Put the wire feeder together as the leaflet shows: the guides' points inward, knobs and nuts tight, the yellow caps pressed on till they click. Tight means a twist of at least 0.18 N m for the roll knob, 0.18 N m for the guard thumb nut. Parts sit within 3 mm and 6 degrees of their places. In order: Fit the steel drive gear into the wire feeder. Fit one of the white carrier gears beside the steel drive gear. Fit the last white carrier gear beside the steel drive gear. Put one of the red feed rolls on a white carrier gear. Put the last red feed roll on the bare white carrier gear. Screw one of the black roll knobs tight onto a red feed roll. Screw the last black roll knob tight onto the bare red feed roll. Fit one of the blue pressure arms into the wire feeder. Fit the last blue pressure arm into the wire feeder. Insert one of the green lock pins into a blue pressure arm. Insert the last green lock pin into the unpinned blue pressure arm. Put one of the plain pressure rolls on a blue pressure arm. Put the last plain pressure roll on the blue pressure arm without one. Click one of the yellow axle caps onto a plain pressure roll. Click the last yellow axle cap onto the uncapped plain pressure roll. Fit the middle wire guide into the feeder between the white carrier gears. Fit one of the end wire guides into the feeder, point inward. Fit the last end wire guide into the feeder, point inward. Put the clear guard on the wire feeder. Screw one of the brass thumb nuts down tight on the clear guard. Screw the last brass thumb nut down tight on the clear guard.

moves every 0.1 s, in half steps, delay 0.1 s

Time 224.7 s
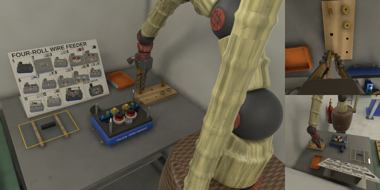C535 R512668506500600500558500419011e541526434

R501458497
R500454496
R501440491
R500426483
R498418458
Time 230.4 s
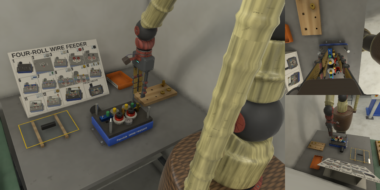C535 R511642459500600501558501419036e546494398

R552506604
R552518604
R552522602
R553526600
R553526601
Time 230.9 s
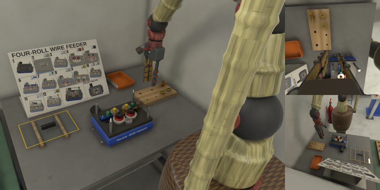C535 R524645486500600499558499418036e551503414

R552526602
R552526602
R549528601
R547528597
R542526582
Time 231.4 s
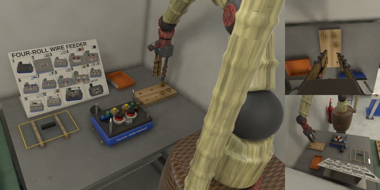C535 R537653514500600499558499419036e556518433

R532524565
R520524539
R509522518
R501512504
hold
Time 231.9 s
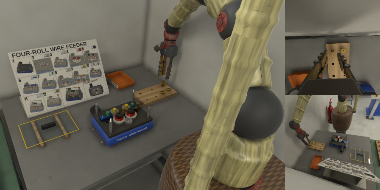C535 R545660529500600499558499418036e559531443

hold
R499498498
R499500498
R500508496
R502516495
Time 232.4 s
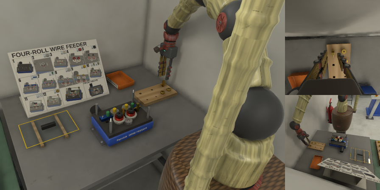C535 R545661530500600500558500419036e559531443

R502522495
R501522497502500499464
R499518498
R499512496
hold
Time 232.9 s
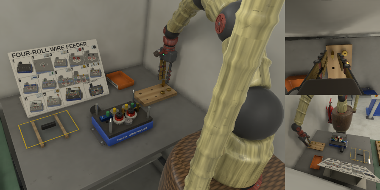C535 R545667530500600500558500419036e559534445

R500500496
hold
hold
hold
hold
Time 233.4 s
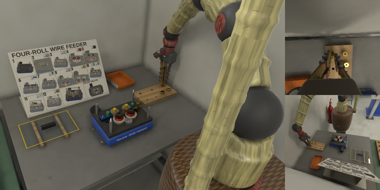C535 R545668529500600500558500419012e559535445

hold
hold
R497496497
R496494495
hold
